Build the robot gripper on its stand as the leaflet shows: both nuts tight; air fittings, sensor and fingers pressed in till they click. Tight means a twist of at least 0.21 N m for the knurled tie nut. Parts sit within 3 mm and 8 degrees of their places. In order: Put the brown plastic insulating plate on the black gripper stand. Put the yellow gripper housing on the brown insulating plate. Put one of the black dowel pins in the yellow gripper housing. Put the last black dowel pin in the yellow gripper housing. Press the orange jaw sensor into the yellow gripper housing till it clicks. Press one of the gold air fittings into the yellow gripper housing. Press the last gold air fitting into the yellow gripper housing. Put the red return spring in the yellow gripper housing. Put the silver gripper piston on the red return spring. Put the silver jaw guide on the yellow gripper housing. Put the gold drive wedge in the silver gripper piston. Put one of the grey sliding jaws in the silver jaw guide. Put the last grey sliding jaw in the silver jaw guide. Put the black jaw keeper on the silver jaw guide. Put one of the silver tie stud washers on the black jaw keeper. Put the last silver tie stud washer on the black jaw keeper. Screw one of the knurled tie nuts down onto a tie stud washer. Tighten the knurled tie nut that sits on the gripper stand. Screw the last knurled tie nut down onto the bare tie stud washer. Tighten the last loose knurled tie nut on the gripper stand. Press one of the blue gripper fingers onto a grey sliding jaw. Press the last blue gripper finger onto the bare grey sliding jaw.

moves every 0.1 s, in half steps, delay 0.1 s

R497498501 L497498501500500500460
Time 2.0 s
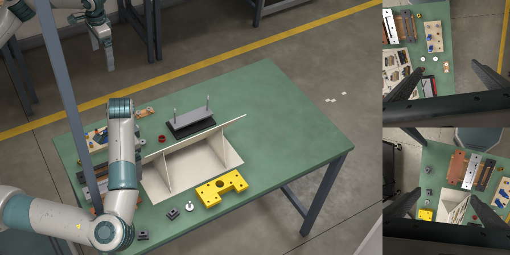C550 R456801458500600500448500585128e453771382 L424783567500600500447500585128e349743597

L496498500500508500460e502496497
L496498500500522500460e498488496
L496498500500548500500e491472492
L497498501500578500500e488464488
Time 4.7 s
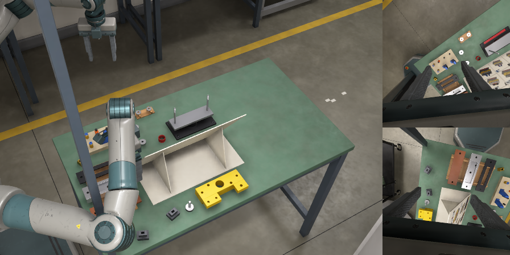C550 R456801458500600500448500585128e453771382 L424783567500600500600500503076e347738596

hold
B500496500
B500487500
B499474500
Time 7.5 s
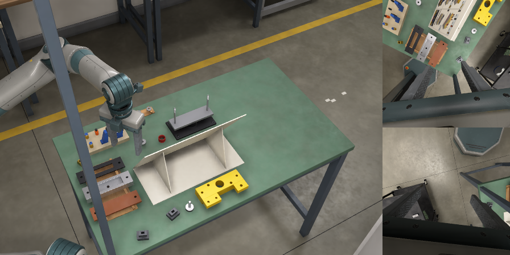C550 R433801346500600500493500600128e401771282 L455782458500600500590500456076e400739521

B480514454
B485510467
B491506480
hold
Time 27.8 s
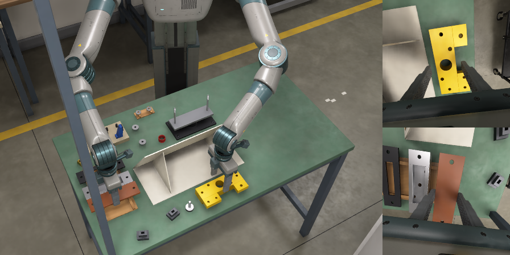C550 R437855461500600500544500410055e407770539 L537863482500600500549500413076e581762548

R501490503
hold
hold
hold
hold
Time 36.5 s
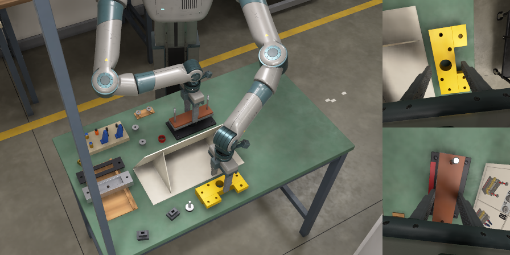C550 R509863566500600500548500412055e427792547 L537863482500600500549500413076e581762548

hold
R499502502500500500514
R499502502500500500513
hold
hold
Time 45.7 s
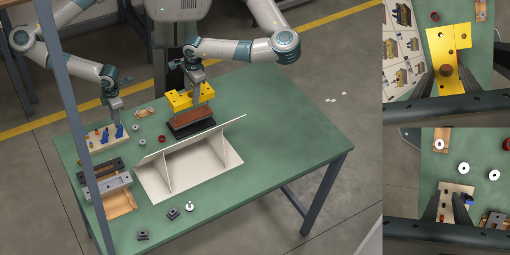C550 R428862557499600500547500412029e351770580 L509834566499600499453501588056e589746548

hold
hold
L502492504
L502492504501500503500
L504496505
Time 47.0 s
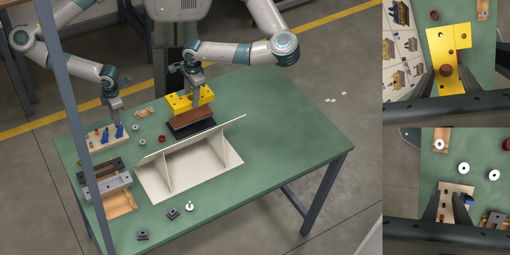C550 R428862557499600500547500412029e351770580 L509839566500600498452501588056e589749548

L501510503
L501510503
L501510503501500503500
L501506503
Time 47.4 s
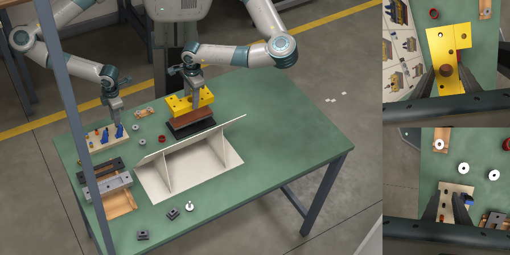C550 R428862557499600500548500412029e351770580 L509842566501600498452502588056e587752548

hold
hold
hold
hold
L503508502501500503500
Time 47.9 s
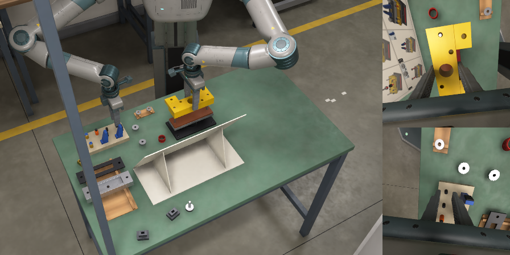C550 R428862557499600500548500412029e351770580 L509843566500600498452501588056e588753548

L503522502501500505500
L503536502
L503540502
L502540504
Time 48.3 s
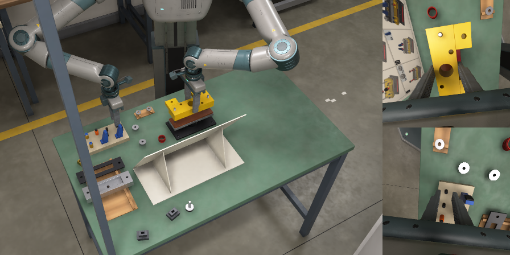C550 R428862557499600500547500412029e351770580 L509847566498600499452500588056e590756549

L501538503
L502528504
L501518503
L501510503
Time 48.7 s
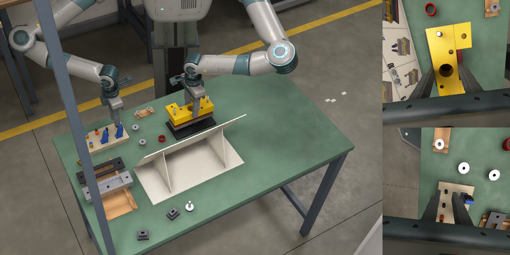C550 R428862557499600500547500412029e351770580 L509855566498600499452500588056e589761550

L501504503
hold
hold
hold
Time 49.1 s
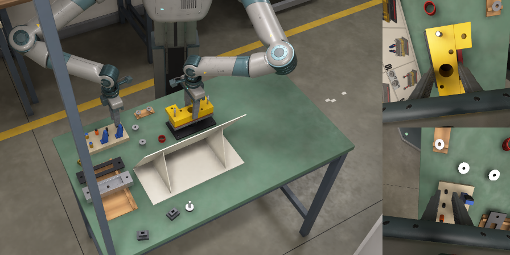C550 R428862557499600500547500412029e351770580 L509857566499600499452500588056e589763551

L502500504499500502514
L502500504499500502512
hold
hold
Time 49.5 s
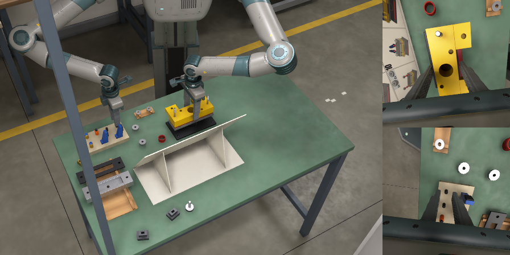C550 R428862557499600500547500412029e351770580 L509857566498600499452500588068e589762551

R502500501 L502498501
R502506501498502499500 L504486500
R502514504 L507470500500498500500
R502524504 L517440499500496500500
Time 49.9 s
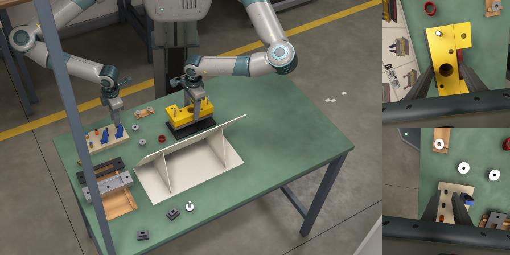C550 R428863557500600500547500412029e351770580 L510856566498600499452500588068e589762551

R502528504 L533418492500492500500
R502524504500502500500 L569420478500484500500
R502516504 L606436468501476498500
L634454459501470498500
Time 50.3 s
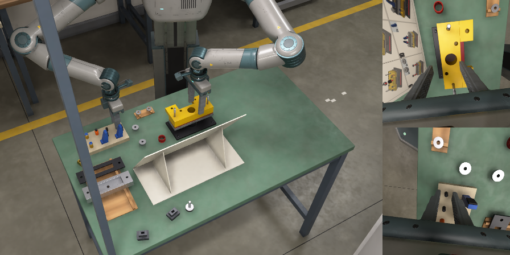C550 R428867557500600500547500412029e352772580 L514846565498600499449500586068e596754551

R503502502500500500471 L646464454501468498500
L649468454501468498500
L648468455501468498500
L648468455501468498500
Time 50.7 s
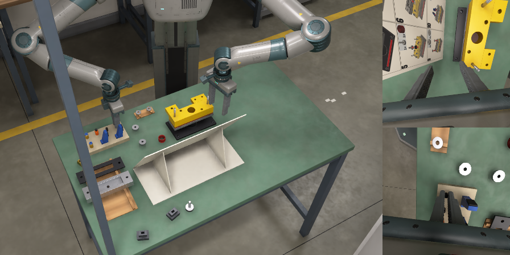C550 R429868557500600500546500411009e352773580 L537839557499600499435500576068e618745563

L646468454500468500500
L638470456500468500500
L624474460501472498500e566468577
L596480471501478498500
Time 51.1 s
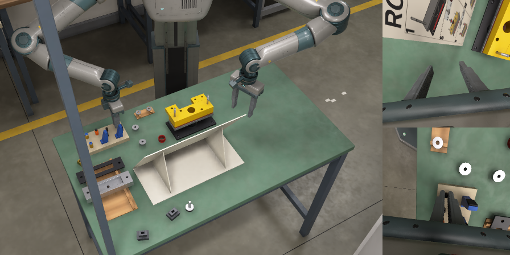C550 R429868557500600500546500411008e352773580 L563834548499600500421499561068e636739580

L566486479499484497500
L537490489
hold
hold
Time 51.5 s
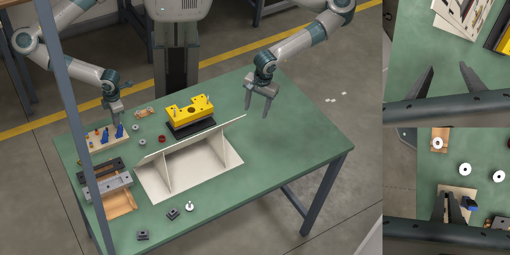C550 R429868557500600500546500411008e352773580 L574832545499600500416500554068e642736588

hold
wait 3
R496500502 L497498501
hold
hold
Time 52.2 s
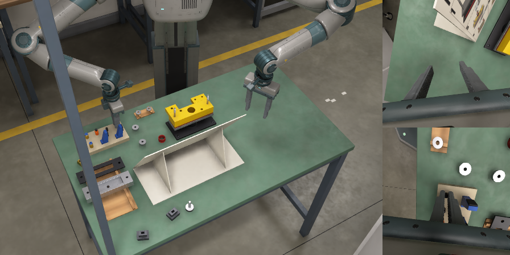C550 R429868557500600500546500411008e352773580 L574832545500600500415500553068e643736588

hold
R499484502
R499466502e497480493
R499434502e491464492
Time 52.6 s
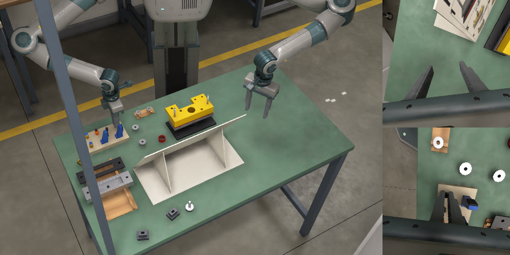C550 R428867558500600500546500411008e351773581 L574832545500600500415500553068e642736588

R500412500
R501412503 L500500504
R501430503
R501458503
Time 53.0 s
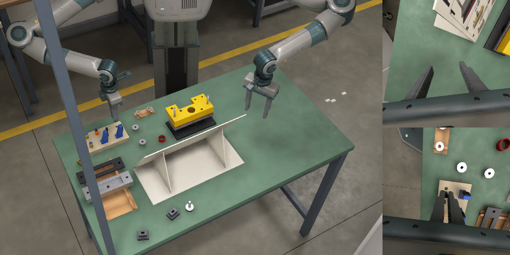C550 R428854557500600499546499411008e349766580 L574832545500600500415500553068e642736588

hold
hold
R501496503
hold
hold
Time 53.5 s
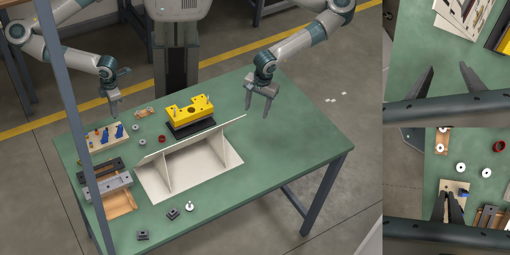C550 R428851557500600500546500411008e349764580 L574832545500600500415500553068e642736588

hold
R512494503
R530488504
R565476508
R595466512
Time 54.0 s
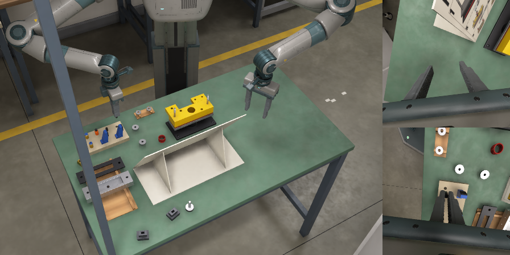C550 R431850558500600500546500411008e350765578 L574832545500600500415500553068e642736588

R624456516 L502498501
R641450517500498500500e624532390
R650448518e640528386
R654446520e654522390
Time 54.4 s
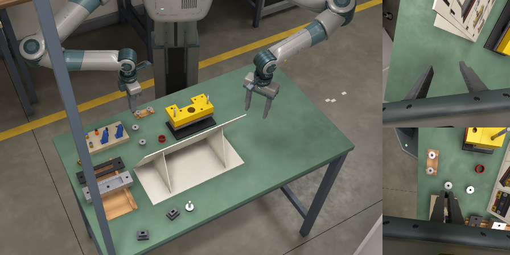C550 R451843560500600500546500411008e364770565 L574832545500600500415500553068e642736588

R653446521
R653448521
R653456521500498500500
R647472520
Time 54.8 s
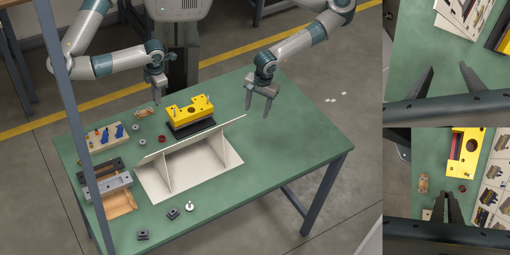C550 R477835563500600500547500412008e390774547 L574832545500600500415500553068e642736588

R621516516499498497500
R588558513
R552574510
R526564506
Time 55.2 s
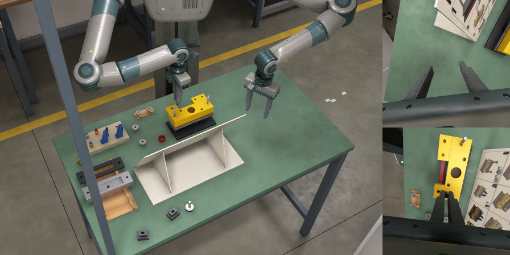C550 R495836565499600500548500412008e414778541 L575832545500600500415500553068e642736588

R511538502
hold
hold
R499500502
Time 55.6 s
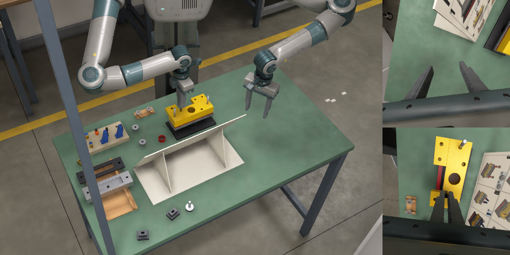C550 R499844565501600500548500412008e417783543 L574832545500600500415500553068e642735588

hold
hold
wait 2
R495498501
hold
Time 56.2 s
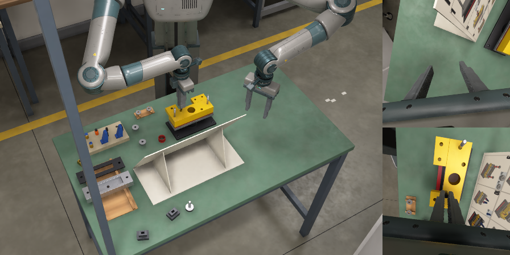C550 R499845565501600500548500412008e417784543 L574832545500600500415500553068e642736588

hold
hold
R497502501499500502500
R497504501
R497506501501502503500
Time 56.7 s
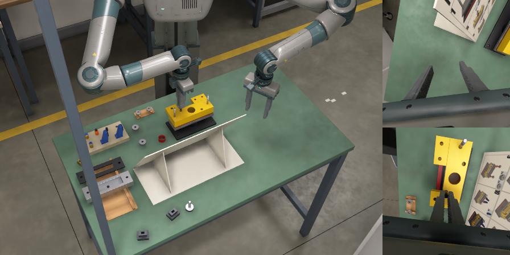C550 R498845565501600500548500412008e417783543 L575832545500600500415500553068e642736588

R497506501
R497508501
R497508501
R499512502
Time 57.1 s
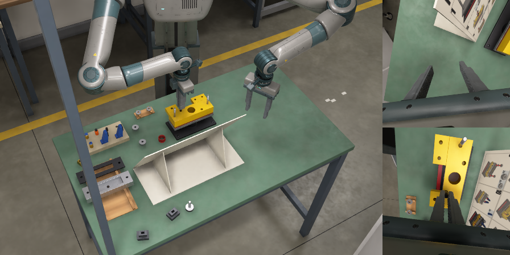C550 R498846565499600500547501412008e417784543 L575832545500600500415500553068e642736588

R498516503
R498520503
R496522502
R497518501
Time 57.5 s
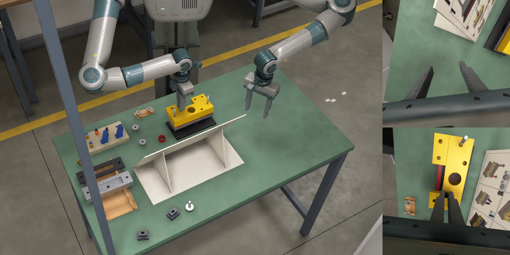C550 R498848565499600500547500412008e417785544 L575832545500600500415500553068e642736588

R497512501
hold
hold
hold
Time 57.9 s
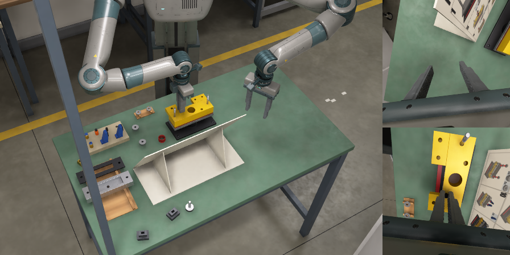C550 R498851565499600500547501412008e417786545 L575832545500600500415500553068e642736588

R497502501500500500514
R497502501500500500511
R499500502
hold
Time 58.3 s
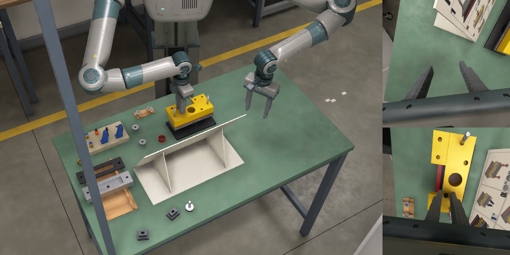C550 R498851565499600500547501412020e416787545 L575832545500600500415500553068e642736588

R498490503
R493478503
R488452500
R482418499
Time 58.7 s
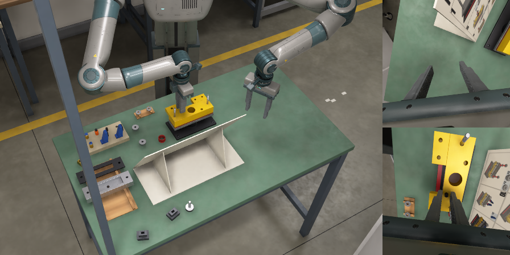C550 R498849565499600500547501412019e416786545 L575832545500600500415500553068e642736588

R463400496500504500500
R432400492500506500500
R401432487500510500500
R371474481500512500500
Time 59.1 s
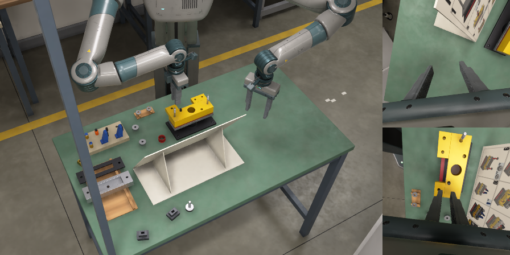C550 R491834564500600500545500411019e412778542 L575832545500600500415500553068e642736588

R355510481500514500510
R346530480500514500500
R345536479500514500500e337474586
R345538479499514502500
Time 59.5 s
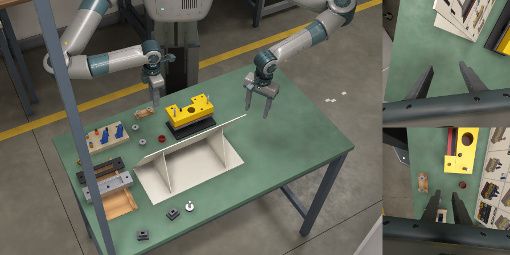C550 R468836560500600500538500408029e388774549 L574832545500600500415500553068e642736588

R345538479499516502500
R345538479500516500500
R347542479500516500500
R352550479500514500500
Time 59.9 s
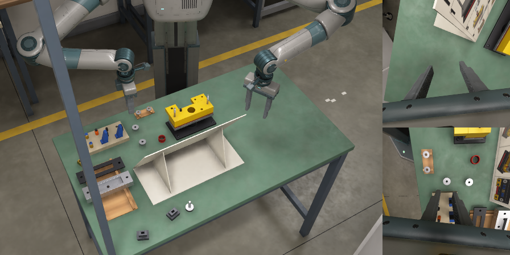C550 R443842556500600500530500405029e362769566 L574832545500600500415500553068e642736588

R370568483499512502500
R399588486499510502500
R429590490
R456574495499504502500e490510520
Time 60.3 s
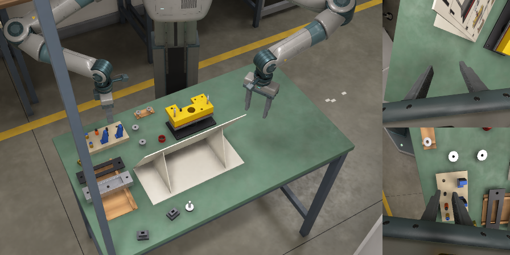C550 R422854553500600500523500403029e347765583 L574831545500600499415500553068e642736588

R474546496
R488522500
hold
hold
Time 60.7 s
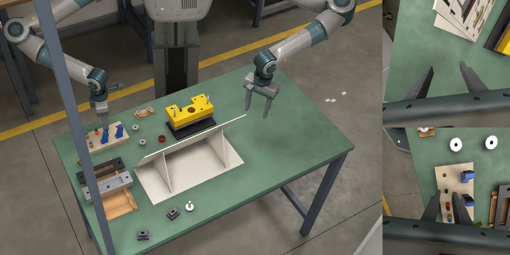C550 R418862552499600500522500403029e346766586 L574832545500600500415500553068e642736588

hold
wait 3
R503498502
hold
hold
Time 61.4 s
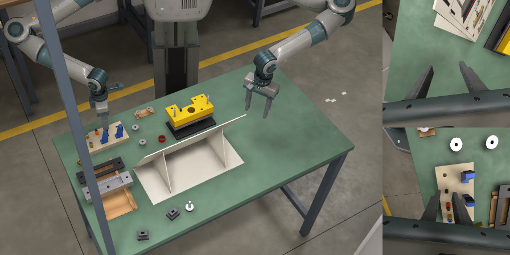C550 R418862552499600500522500402029e346766586 L574832545500600500415500553068e642736588

hold
R502508501
R502518501501500498500
R502528501
R502530501
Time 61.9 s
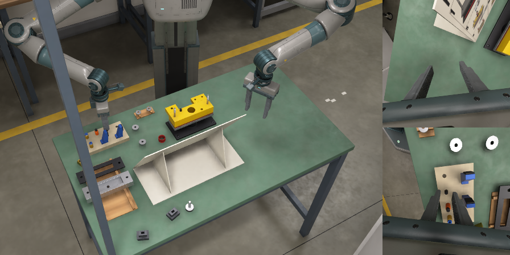C550 R418863552499600500522500402029e346767585 L574832545500600500415500553068e642736588

R502526501
R499518502
hold
R501502503
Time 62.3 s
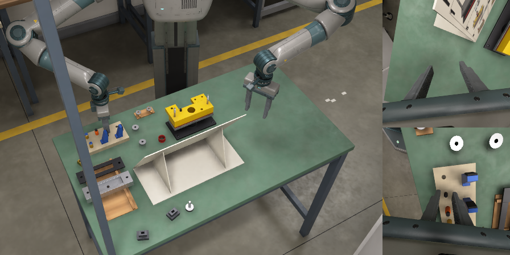C550 R419868552500600501522501402029e347769585 L574832545500600500415500553068e642736588

hold
R502498501498500499470
hold
hold
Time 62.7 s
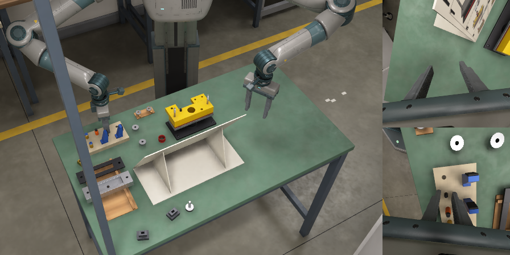C550 R419868552500600500522500403013e347769585 L574832545500600500415500553068e642736588

hold
hold
hold
R501484503
R501464503
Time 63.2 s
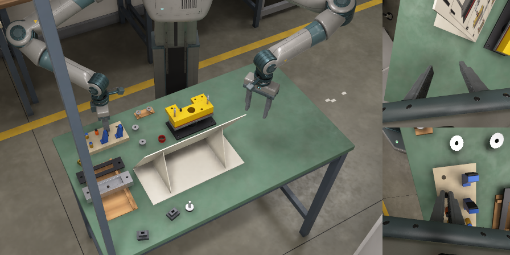C550 R419868552500600500522500403008e347769585 L574832545500600500415500553068e642736588

R501434503
R499412502
R499412502
R501430503502500501500
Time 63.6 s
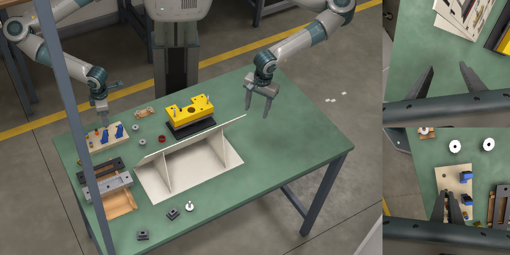C550 R419858552501600499522499402008e345765586 L574832545500600500415500553068e642736588

R501458503
hold
hold
hold
